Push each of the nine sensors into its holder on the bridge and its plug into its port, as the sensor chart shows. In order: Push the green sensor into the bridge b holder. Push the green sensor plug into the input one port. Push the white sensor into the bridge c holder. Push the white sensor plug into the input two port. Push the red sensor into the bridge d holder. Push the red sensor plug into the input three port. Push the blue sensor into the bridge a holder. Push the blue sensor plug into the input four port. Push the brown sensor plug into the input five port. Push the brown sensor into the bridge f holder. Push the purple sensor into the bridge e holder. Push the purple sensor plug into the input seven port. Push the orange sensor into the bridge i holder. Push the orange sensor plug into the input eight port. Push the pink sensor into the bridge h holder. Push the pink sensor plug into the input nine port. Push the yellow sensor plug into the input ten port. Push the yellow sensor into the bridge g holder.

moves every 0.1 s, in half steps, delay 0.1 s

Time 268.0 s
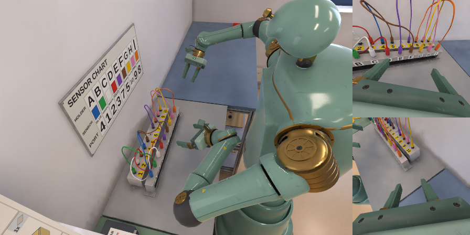C547 R504676484460576449422500562050e597616505 L499682394432550553561500579110e500650302

hold
hold
hold
hold
hold
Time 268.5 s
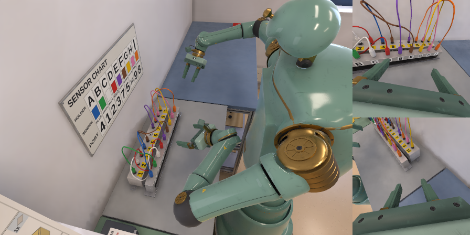C547 R504676484460576449422500562050e597616505 L499682394432550553561500579110e500650303

hold
hold
hold
hold
hold
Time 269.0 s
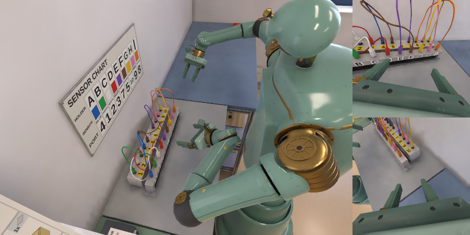C547 R504676484460576449422500562050e597616505 L499682394432550553561500579110e500650303

done
